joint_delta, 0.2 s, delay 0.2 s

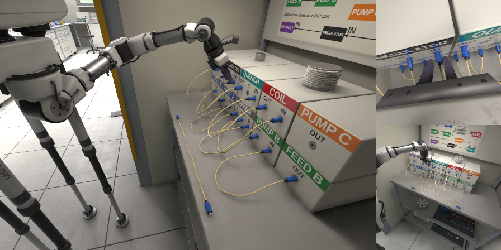R joints -85 104 78 85 -87 -75 -32, 763 411 195, 47 25 -85, 47 -88 0, 26. Torso joints 625. Base. Camera 787 -355 454, -22 80 -56, 97 26 0

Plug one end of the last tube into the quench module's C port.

R366526439680463468413499 B500500500
